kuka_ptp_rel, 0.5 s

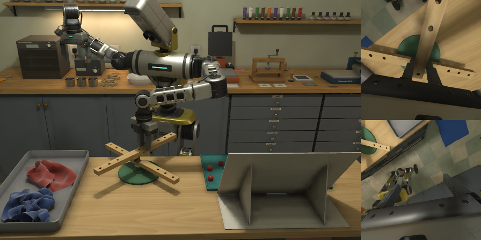R joints 15 112 26 115 -49 114 -143, 251 -353 408, 0 0 -100, 0 -100 0, 110. L joints 91 20 -99 93 -89 81 46, 441 42 116, 0 0 -100, 44 90 0, 29. Torso joints 471. Base. Camera 1553 485 761, -88 -23 -40, -26 97 1

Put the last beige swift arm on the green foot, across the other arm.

L: PTP_REL {A1 -1.26, A2 -0.49, A3 -0.73, A4 -0.74, A5 -1.13, A6 -1.12, A7 -0.07}
L: GRIP(0.2)
